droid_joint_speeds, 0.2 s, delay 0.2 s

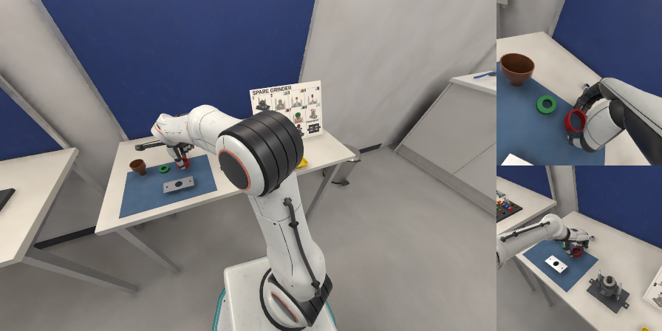R joints -30 19 97 -37 38 33, 657 305 32, 0 0 -100, 99 11 0, 50, tips 21 29 176, 34 100 178, 9 101 178, -14 61 80, -31 59 72. Torso joints 364. Camera 20 137 592, 68 -17 -72, -25 -97 0

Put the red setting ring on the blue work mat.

[0.01, 0.01, 0.00, 0.00, -0.01, 0.00, 0.62, -0.006, -0.102, 0.020, 0.006, 0.048, 0.009, 0.004, 0.058, 0.014, 0.000, 0.000, 0.000, 0.000, 0.000, 0.000, 0.000]
